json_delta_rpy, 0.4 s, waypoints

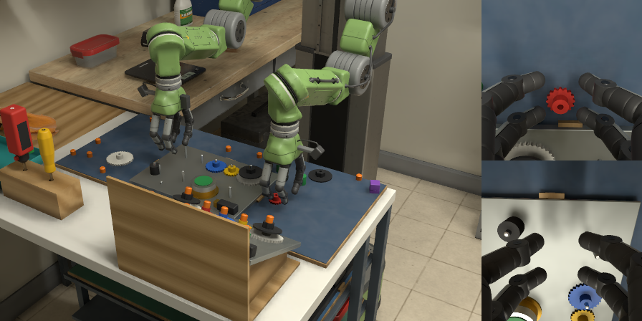R 555 -73 81, 0 1 -100, -99 -17 -1, 30, tips 18 -23 146, 18 23 147, -18 23 146, -18 -23 147. L 520 232 44, 0 0 -100, 99 11 0, 29, tips 18 22 146, 18 -23 146, -18 -23 146, -18 23 146. Base. Camera 1470 883 793, -67 -54 -50, -63 78 -1

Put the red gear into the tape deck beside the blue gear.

{"right": {"position": {"x": 33.7, "y": -70.9, "z": -4.6}, "rotation": {"roll": -0.2, "pitch": -0.2, "yaw": -1.9}, "thumb": {"thumb_x": 0.0, "thumb_y": -0.1, "thumb_z": 0.0}, "index": {"index_x": 0.0, "index_y": -0.1, "index_z": 0.1}, "middle": {"middle_x": 0.0, "middle_y": 0.3, "middle_z": -0.1}, "ring": {"ring_x": 0.0, "ring_y": -0.3, "ring_z": -0.1}}, "left": {"position": {"x": -1.4, "y": -1.5, "z": -11.0}, "rotation": {"roll": 0.0, "pitch": 0.1, "yaw": 0.5}, "thumb": {"thumb_x": 0.5, "thumb_y": -0.2, "thumb_z": 0.0}, "index": {"index_x": 0.0, "index_y": 0.1, "index_z": 0.1}, "middle": {"middle_x": 0.0, "middle_y": 0.4, "middle_z": 0.0}}, "base": {"forward": -0.1, "left": 0.0, "turn_left": 0.0}}
